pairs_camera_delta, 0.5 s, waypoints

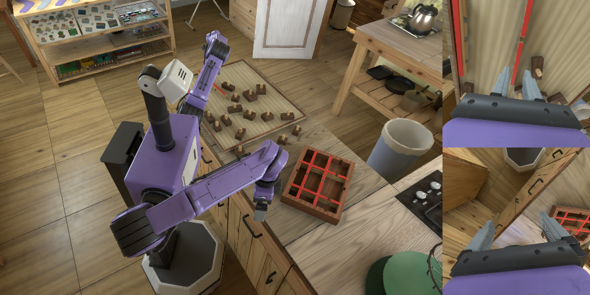R 117 164 825, 0 66 75, 16 -74 65, 94. L -33 -436 1614, 1 67 74, 81 -44 39, 30. Base. Camera 1067, 0 -66 -75

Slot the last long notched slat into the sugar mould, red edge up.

R: position x=+0 y=+0 z=+0 rotation rx=-0.1 ry=+0.0 rz=+0.0 | L: position x=-12 y=+20 z=+63 rotation rx=+0.6 ry=+0.5 rz=+0.9
